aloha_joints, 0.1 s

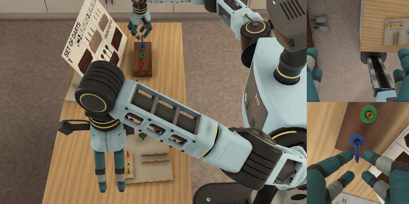R joints 78 76 -86 63 -93 79 145, 456 -610 117, 3 -8 -100, 92 39 -1, 12, tips 18 -14 131, 19 14 131, -19 14 131, -19 -13 131. L joints 144 23 -129 47 -47 115 -74, 502 267 526, 0 0 -100, 0 -100 0, 112, tips 19 66 131, 19 -66 131, -19 -66 131, -19 66 131. Torso joints 731. Base. Camera 423 666 1194, -1 -63 -78, -100 3 -1
[2.516, 0.405, -2.245, 0.815, -0.812, 2.011, -1.287, 1.00, 0.019, 0.066, 0.131, 0.019, -0.066, 0.131, -0.019, -0.066, 0.131, -0.019, 0.066, 0.131, 1.353, 1.330, -1.493, 1.103, -1.628, 1.381, 2.523, 0.11, 0.018, -0.014, 0.131, 0.019, 0.014, 0.131, -0.019, 0.014, 0.131, -0.019, -0.013, 0.131, 0.731, 0.000, 0.000, 0.000]

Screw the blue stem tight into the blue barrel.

[2.517, 0.405, -2.245, 0.816, -0.812, 2.011, -1.287, 1.00, 0.019, 0.066, 0.131, 0.019, -0.066, 0.131, -0.019, -0.066, 0.131, -0.019, 0.066, 0.131, 1.346, 1.331, -1.464, 1.108, -1.601, 1.370, 1.911, 0.10, 0.018, -0.014, 0.131, 0.019, 0.015, 0.132, -0.019, 0.013, 0.131, -0.019, -0.013, 0.131, 0.731, 0.000, 0.000, 0.000]
